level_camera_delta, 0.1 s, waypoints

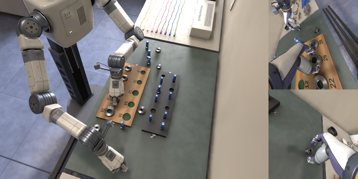R -82 972 267, 0 100 0, 84 1 -54, 52, tips 15 14 124, 23 81 126, 6 80 125, -10 40 66, -21 39 60. L -112 963 623, 0 100 9, 6 -9 99, 46, tips 15 -16 124, 24 -77 125, 6 -77 125, -10 -43 56, -22 -42 51. Camera 1009, 0 82 58, 100 0 0

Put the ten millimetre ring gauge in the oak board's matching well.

R500512500500500500489t500505500i500495500m500495500r500500498l500499500 L499504498502500500486t501480496i499510499m500509497r500500500l501501501
